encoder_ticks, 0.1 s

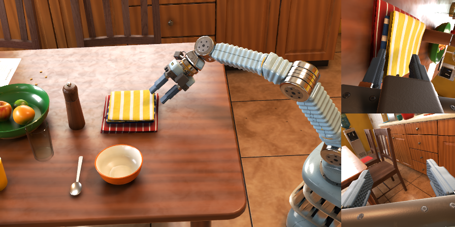R joints 52 -59 4 133 75 61 97, 307 -278 200, 98 18 -7, 18 -98 -8, 94. L joints 13 14 3 76 111 -60 -34, 568 563 83, 35 72 -60, 46 42 78, 44. Torso joints 217. Camera -478 1533 1195, 55 -54 -64, -72 -69 -4
2636,1380,2090,3559,2907,2746,3155,94,2200,2207,2087,2911,3309,1366,1664,44,217

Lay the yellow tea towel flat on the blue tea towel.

2636,1380,2090,3559,2907,2746,3155,94,2174,2155,2104,2934,3330,1306,1640,44,217
